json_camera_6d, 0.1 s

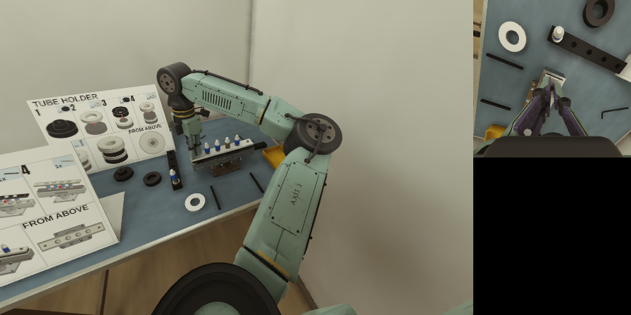R -154 -21 572, 0 73 68, -73 -46 51, 4. Base. Head -16 43. Camera 494, 0 -73 -68
{"arm": {"position": [-0.154, -0.021, 0.572], "rotation": [-0.687, 0.496, -0.531, -0.727, -0.464, 0.506], "gripper": 0.004}, "base": [0.000, 0.000, 0.000], "head": [-0.281, 0.749]}

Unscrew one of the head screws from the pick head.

{"arm": {"position": [-0.154, -0.021, 0.571], "rotation": [-0.221, 0.665, -0.713, -0.975, -0.147, 0.165], "gripper": 0.000}, "base": [0.000, 0.000, 0.000], "head": [-0.281, 0.749]}
